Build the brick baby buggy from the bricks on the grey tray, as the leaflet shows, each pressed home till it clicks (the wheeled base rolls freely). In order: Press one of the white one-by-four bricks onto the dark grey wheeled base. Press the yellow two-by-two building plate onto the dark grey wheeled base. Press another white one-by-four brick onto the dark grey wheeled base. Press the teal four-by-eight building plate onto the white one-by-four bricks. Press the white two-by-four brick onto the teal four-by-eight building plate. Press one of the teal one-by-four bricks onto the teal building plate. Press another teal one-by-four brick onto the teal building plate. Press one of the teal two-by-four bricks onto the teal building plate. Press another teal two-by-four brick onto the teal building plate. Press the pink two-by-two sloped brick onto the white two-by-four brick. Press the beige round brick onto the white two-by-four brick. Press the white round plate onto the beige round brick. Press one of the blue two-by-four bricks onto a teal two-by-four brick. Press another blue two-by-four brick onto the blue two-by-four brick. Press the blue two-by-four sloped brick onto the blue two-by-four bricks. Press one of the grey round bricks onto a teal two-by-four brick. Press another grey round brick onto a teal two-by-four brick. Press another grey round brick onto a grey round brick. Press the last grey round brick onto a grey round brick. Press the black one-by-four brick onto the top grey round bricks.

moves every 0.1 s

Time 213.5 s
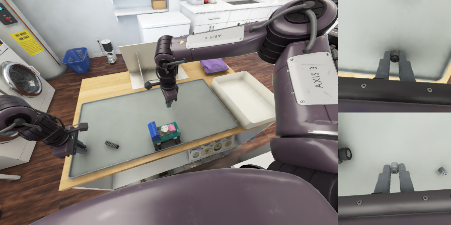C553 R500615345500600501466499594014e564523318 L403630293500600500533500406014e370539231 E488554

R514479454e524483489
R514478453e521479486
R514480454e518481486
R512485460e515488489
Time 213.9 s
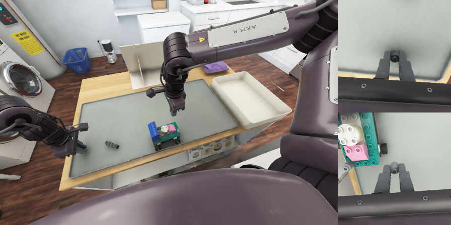C553 R506606326500600501466499594014e575514312 L403630293500600500533500406014e370539231 E488554

R510491469
R506500480
R504507489
R502507495
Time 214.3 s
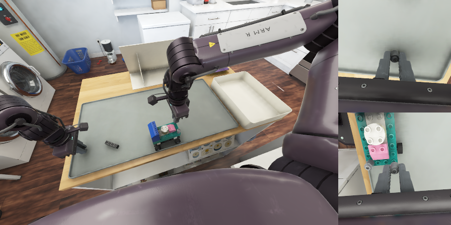C553 R508607318500600500466500594014e578514310 L403630293500600500533500406014e370539231 E488554

R501505498
hold
hold
hold
R501502499
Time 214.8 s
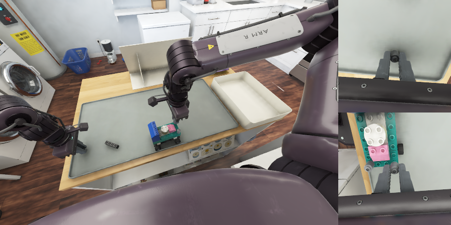C553 R508608318500600500466500594014e578514310 L403630293500600500533500406014e370539231 E488554

R501505499
R501506499
R501505499
R501505499
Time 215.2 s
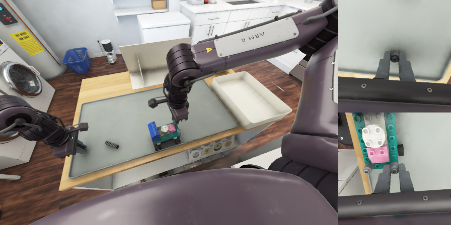C553 R508610318500600500466500594014e578515311 L403630293500600500533500406014e370539231 E488554

R501505499
R502506499
hold
hold
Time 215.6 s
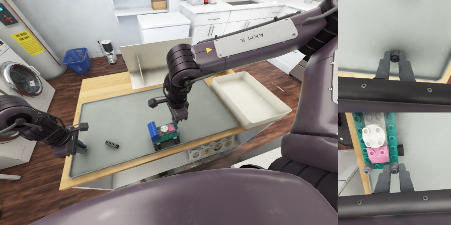C553 R507610319500600500466500594014e578516312 L403630293500600500533500406014e370539232 E488554

R502501499
R502498499
hold
hold
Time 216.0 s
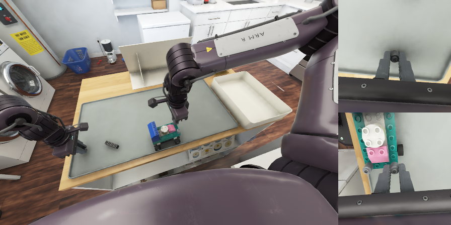C553 R508609318500600500466500594014e577515311 L403630293500600500533500406014e370539231 E488554

R500501498
R500503498
R501505499
R502505499
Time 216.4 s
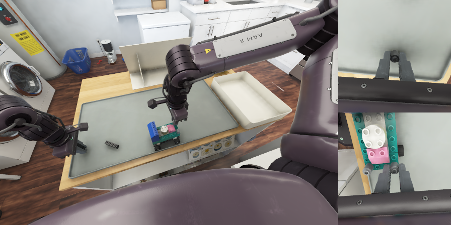C553 R507611318500600500466500594014e577516312 L403630293500600500533500406014e370539231 E488554

hold
hold
hold
R502504499
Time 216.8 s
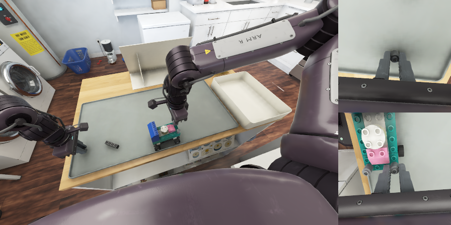C553 R507611318500600500466500594014e577516312 L403630293500600500533500406014e370539231 E488554

R502506499
R502504499
R502502499500500500515
R502501499500500500514
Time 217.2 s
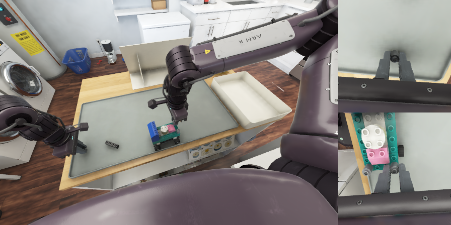C553 R507611318500600500466500594014e577516312 L403630293500600500533500406014e370539231 E488554

hold
hold
hold
hold
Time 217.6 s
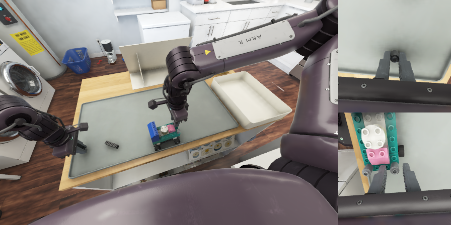C553 R507611318500600500466500594028e577516312 L403630293500600500533500406014e370539231 E488554

R501498499
R502488499
R501477498500500500518e503488493
R497476490e498486493
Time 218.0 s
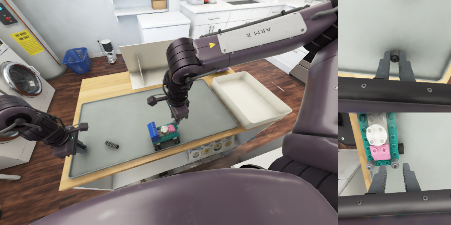C553 R507605317500600500466500594028e578514310 L403630293500600500533500406014e370539231 E488554

R492482482e492484493
R490495481e488485495
R491507483e487494501
R496508490
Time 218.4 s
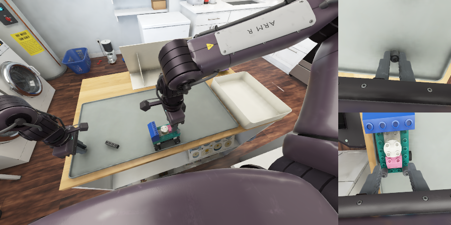C553 R503604310500600500466500594046e574509308 L403630293500600500533500406014e370539231 E488554

hold
R502500499
hold
hold
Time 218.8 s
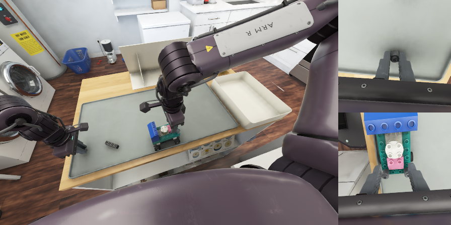C553 R503604310500600500466500594046e573509309 L403630293500600500533500406014e370539231 E488554

hold
hold
hold
R500493507500500500482 L508490501
R500488516 L517481504
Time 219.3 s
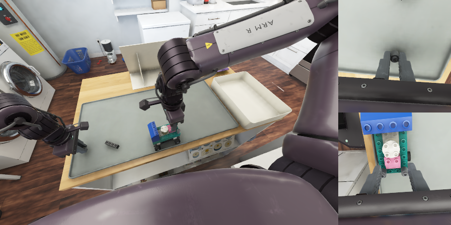C553 R503602312500600500466500594046e573509309 L405627294500600500533500406014e370539232 E488554

R501493529 L530477507
R501502541 L542476509
R501508547e491505506 L546477510
R501511548e488504506 L546479510
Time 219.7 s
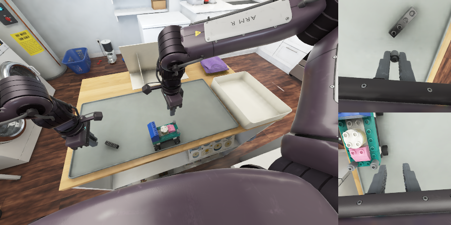C553 R503604330500600499466501594028e571510309 L422617298500600500533500406014e374530243 E488554

R500511547 L546479509
R500511547 L546479509e523476535
R500511547 L546479510e527474534
R500512547 L547478512e533470531
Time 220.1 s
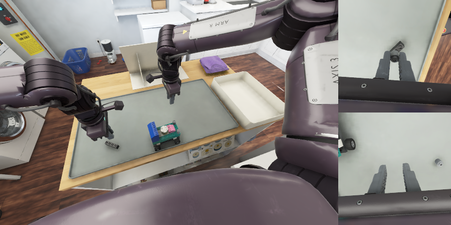C553 R502609352500600499466501594028e564513313 L442608302500600500533500406014e384519258 E488554

R499512547 L547478512e535473529
R499511547 L547478512e534480527
R498513545e472526511 L547478511e534485525
R497516541 L546478511e536487523
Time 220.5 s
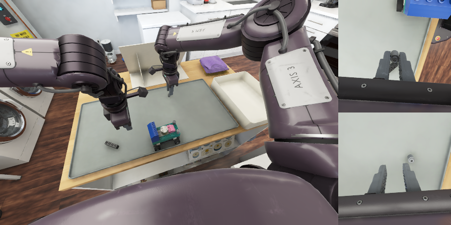C553 R502615372500600499466501594028e552521317 L463599307500600500533500406014e399509270 E488554

R498519529 L546477511e537486519
R499517517e484525506 L545476510e541480512
R500510506 L545477509e542481509
R500503500 L546479509e542487510
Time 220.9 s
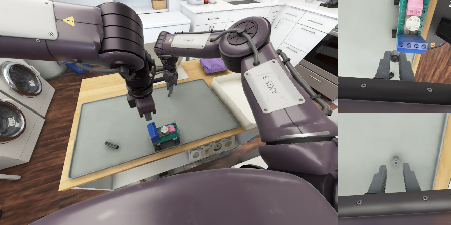C553 R501621379500600499466501594028e545530320 L483589312500600500533500406014e417500275 E488554

L547483509
L547490510
L542508509
L534525507
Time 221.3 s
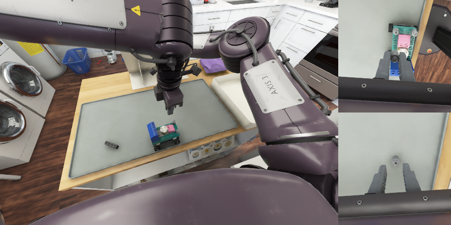C553 R501621379500600500466500594028e544530320 L502589316500600499533500406014e435500281 E488554

L520532504
L508530501e510514511
L501523500
L499516499
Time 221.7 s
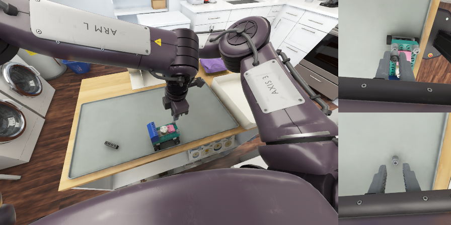C553 R501621379500600500466500594028e544530319 L507600317500600500533500406014e441506286 E488554

L499510499
L500506499
hold
L499500498
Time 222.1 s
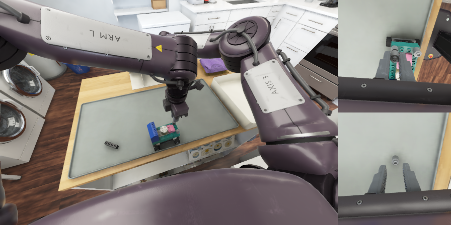C553 R501621379500600500466500594028e544530320 L507603317500600500533500406014e442508287 E488554

hold
hold
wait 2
L498500499
R499499497
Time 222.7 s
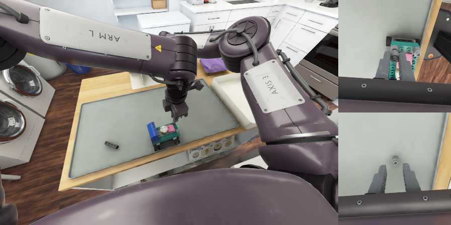C553 R501621379500600500466500594028e544530320 L506603317500600500533500406014e441508287 E488554

L498500498
hold
hold
L500499499
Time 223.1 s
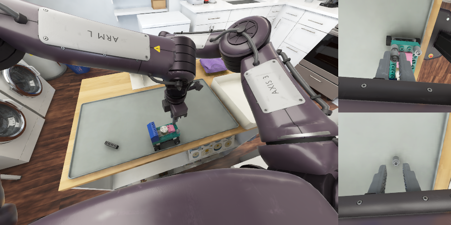C553 R501621379500600500466500594028e544530320 L506603317500600500533500406014e441508287 E488554

R500505499 L500500499
R499515501 L499502499
R499519501 L499505499
R499517500e497517503 L499505499
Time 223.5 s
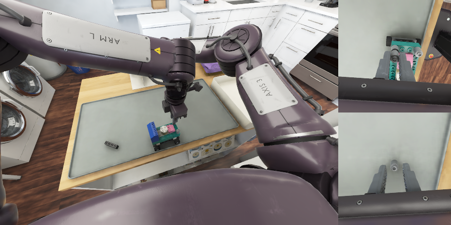C553 R501627380500600500466500594028e543534320 L506605317500600500533500406014e441508288 E488554

R500511498e500516503 L499505498
R501504498501501500500e499508501 L499504498
L499504498
R500499498500500500500
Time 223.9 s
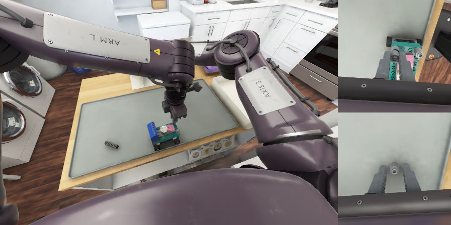C553 R501629380500600500467500594028e544537321 L506605318500600500533500406014e441509288 E488554

hold
hold
R499499499500500500472 L499501498
L499498498
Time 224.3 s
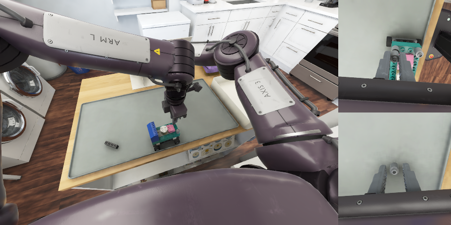C553 R501630380500600500467500594028e544537321 L506605317500600500533500406014e441509288 E488554

hold
hold
L500501498
L500504498
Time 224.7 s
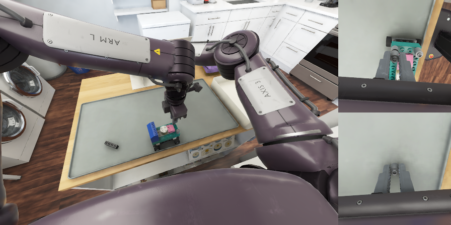C553 R501629380500600500467500594014e544537321 L506605317500600500533500406014e441509288 E488554

L500505499
L500506498
hold
hold
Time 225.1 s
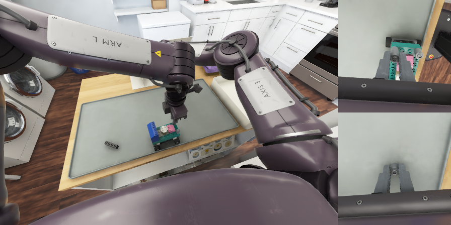C553 R501630380500600500467500594014e544537321 L506606317500600500533500406014e441509289 E488554

L499502499
hold
hold
L499504499
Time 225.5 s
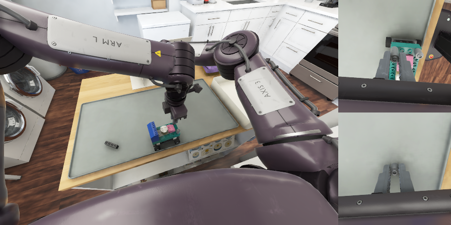C553 R501629380500600500467500594014e544537321 L506606317500600500533500406014e441509289 E488554

L499505499
L499504499
L499502499500500501514
hold
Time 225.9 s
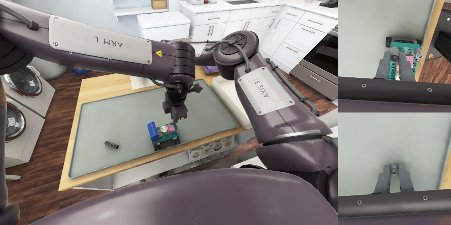C553 R501630380500600500467500594014e544537321 L506606317500600500533500406014e442509289 E488554

hold
hold
R500497497 L499497499
R501488494 L499485498
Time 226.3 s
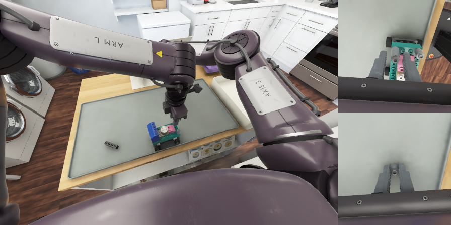C553 R501629379500600500467500594014e544536321 L506606317500600500533500406028e442509288 E488554

R501478489 L497473497501499500540
R502472478 L483470494501494500540e481485489
R503471468 L467474490500488500536e467487487
R503474461 L457485488500486499500e458494487
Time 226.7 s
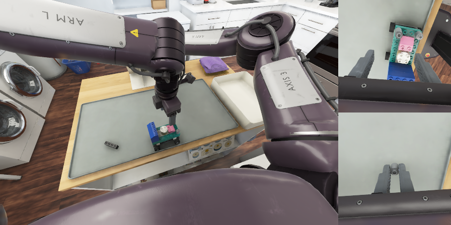C553 R502617369500600501467499594014e553528320 L496594315500600501544501410077e433504284 E488554

R503478458 L451495487500485500500e455500487
R504480456e523479491 L450499487499485500500e456503485
R505481454e521479489 L451500487499486500500e457504482
R506481454e521483489 L451500486500486500500e459506479
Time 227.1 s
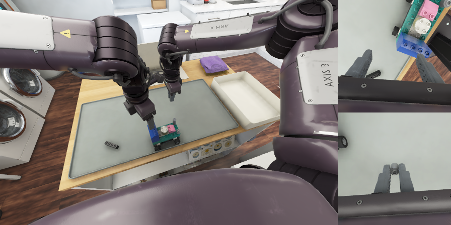C553 R504609350500600501467499594014e566519315 L475594310500600500563500422078e413504277 E488554

R506480454e518480487 L451501486500486501500e462501472
R506480454e516481486 L451502486500486501500e467498468
R506481454e516485487 L451503485500485500500e467504468
R507481453e514482484 L452506486500485500500e467511471
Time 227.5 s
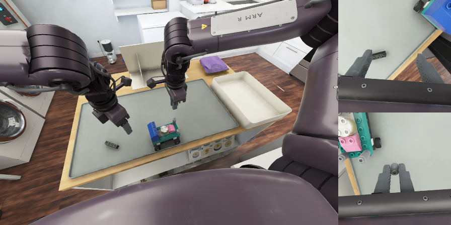C553 R506600331500600501467499594014e574511309 L453595304501600501579500439078e396505263 E488554

R507482452e514483483 L453511488500486501500e470516473
R508486450e514490487 L457520488500486501500e474520478
R508493452e512496492 L464529489500486500500e478523485
R506505463e506501499 L475539492499485500500
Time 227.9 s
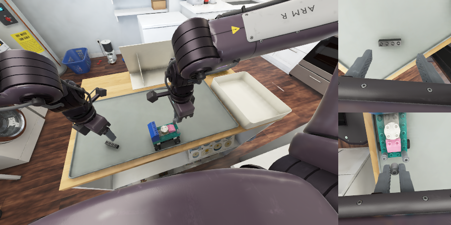C553 R510595311500600501467499594014e581506303 L435606300501600500590499457078e383514253 E488554

R504516476e500506504 L484544495500486501500
R502518489 L492539498500492501500e494522509
R501514496 L498528498e497516509
R501509498 L500514499
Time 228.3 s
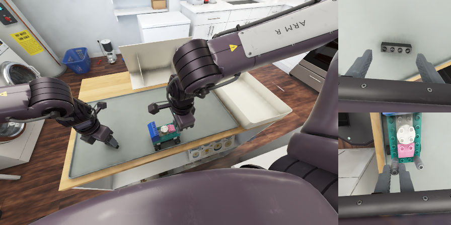C553 R510602306500600500467500594014e581508305 L432621299500600499594500467078e380523254 E488554

R501505498 L501503498
R501502499
hold
hold
